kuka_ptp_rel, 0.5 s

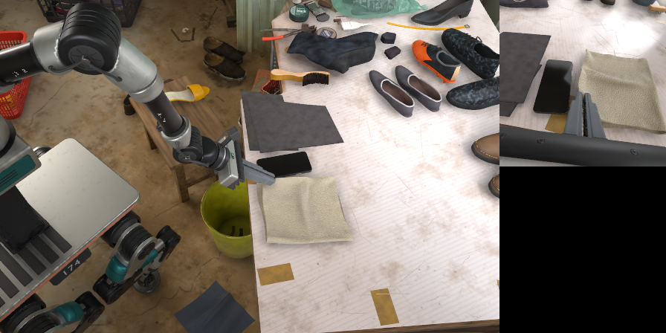R joints 50 62 3 101 -5 -31 -2, 490 -483 605, 55 -50 -67, -67 -74 1, 4. Torso joints 41. Camera -86 -900 1652, 44 38 -81, 65 -76 1

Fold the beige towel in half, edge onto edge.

PTP_REL {A1 0.45, A2 0.72, A3 -0.07, A4 1.27, A5 -0.49, A6 -1.96, A7 0.00}
GRIP(5.2)
